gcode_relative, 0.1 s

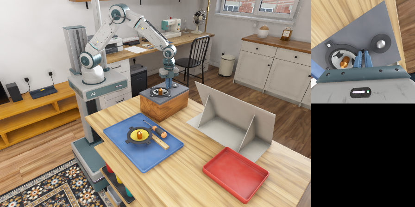R 520 317 157, 0 0 -100, 34 94 0, 8. Base. Camera 1314 -454 718, -65 54 -53, 64 77 0

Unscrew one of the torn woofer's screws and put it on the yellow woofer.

G91 G1 X-0.1 Y0.0 Z0.5 A-0.2 B0.1 C12.1 S5.4
